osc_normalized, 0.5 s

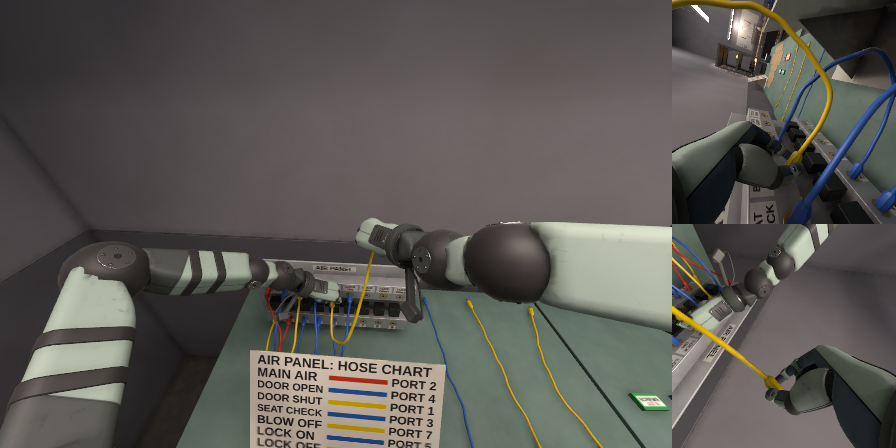R 501 -35 1301, 73 -19 -66, 37 92 14, 2, tips 14 29 104, 14 51 105, 6 38 52, -9 37 47. L 547 66 1029, 36 -11 -93, 0 99 -12, 2, tips 14 -30 105, 13 -52 105, 6 -38 53, -9 -36 47. Base. Camera 142 10 1598, 81 9 -58, 11 -99 0

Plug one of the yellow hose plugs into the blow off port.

[0.000, 0.000, 0.000, 0.000, 0.000, 0.000, 1.00, 0.000, 0.000, 0.000, 0.000, 0.000, 0.000, 0.000, 0.000, 0.000, 0.000, 0.000, 0.000, 0.025, 0.003, 0.002, 0.000, 0.000, 0.000, 1.00, 0.000, 0.000, 0.000, 0.000, 0.000, 0.000, 0.000, 0.000, 0.000, 0.000, 0.000, 0.000, 0.000, 0.000, 0.000]
